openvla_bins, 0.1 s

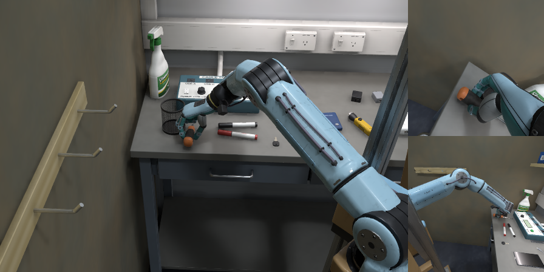R -46 -4 1693, -16 81 56, -98 -19 0, 23, tips 15 28 124, 23 66 125, 7 66 126, -9 40 59, -21 39 54. Camera 1064, 0 -79 -61

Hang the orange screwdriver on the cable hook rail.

129 123 123 128 128 128 21 128 128 128 128 128 128 128 128 128 128 128 128 128 128 128
